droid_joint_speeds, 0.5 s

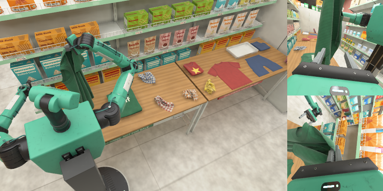R joints 89 44 -35 119 79 -90 124, 544 -168 1643, 71 50 -50, 41 28 87, 3. L joints 57 26 -61 68 -32 85 -90, 600 34 1258, -50 -87 0, -87 50 1, 65. Torso joints 904. Base. Camera -511 -100 2359, 54 -33 -77, -48 -87 4

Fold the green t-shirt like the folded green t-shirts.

[0.00, 0.00, 0.00, 0.00, 0.00, 0.00, 0.00, 0.95, 0.00, 0.00, 0.00, 0.00, 0.00, 0.00, 0.00, 0.41, 0.000, 0.000, 0.000, 0.000]
